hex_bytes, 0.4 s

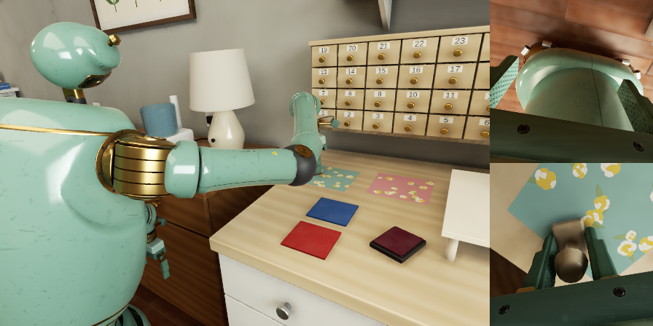R 193 390 880, 15 99 5, 32 0 -95, 31. L -369 677 793, 0 100 0, 81 0 -58, 110. Camera 1212, -3 37 93, 100 9 0

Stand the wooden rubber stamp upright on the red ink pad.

7FD81E72C800800800FFF800800800800800800000
